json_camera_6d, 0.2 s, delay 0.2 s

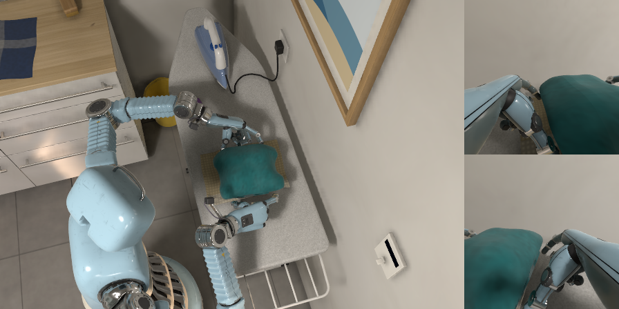R 72 146 1496, -13 -21 97, 98 -18 9, 73, tips 17 23 126, 17 155 127, 7 69 82, -9 63 72, -21 60 63. L 34 -16 1576, 14 91 39, -98 19 -9, 73, tips 16 -23 126, 16 -155 127, 7 -69 82, -9 -63 72, -20 -61 62. Camera 2337, -1 -45 -89
{"right": {"position": [0.072, 0.146, 1.496], "rotation": [-0.159, -0.960, -0.229, 0.979, -0.183, 0.089], "gripper": 0.073, "thumb": [0.017, 0.023, 0.126], "index": [0.017, 0.155, 0.127], "middle": [0.007, 0.069, 0.082], "ring": [-0.009, 0.063, 0.072], "little": [-0.021, 0.060, 0.063]}, "left": {"position": [0.034, -0.016, 1.576], "rotation": [0.151, 0.371, -0.916, -0.979, 0.187, -0.086], "gripper": 0.073, "thumb": [0.016, -0.023, 0.126], "index": [0.016, -0.155, 0.127], "middle": [0.007, -0.069, 0.082], "ring": [-0.009, -0.063, 0.072], "little": [-0.020, -0.061, 0.062]}}

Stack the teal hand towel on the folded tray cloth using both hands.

{"right": {"position": [0.062, 0.120, 1.530], "rotation": [-0.162, -0.959, -0.230, 0.978, -0.187, 0.089], "gripper": 0.073, "thumb": [0.016, 0.023, 0.126], "index": [0.017, 0.155, 0.127], "middle": [0.007, 0.069, 0.082], "ring": [-0.010, 0.063, 0.071], "little": [-0.020, 0.060, 0.063]}, "left": {"position": [0.021, -0.041, 1.612], "rotation": [0.156, 0.371, -0.915, -0.978, 0.190, -0.090], "gripper": 0.073, "thumb": [0.016, -0.022, 0.126], "index": [0.016, -0.155, 0.127], "middle": [0.007, -0.069, 0.082], "ring": [-0.009, -0.063, 0.071], "little": [-0.020, -0.061, 0.062]}}
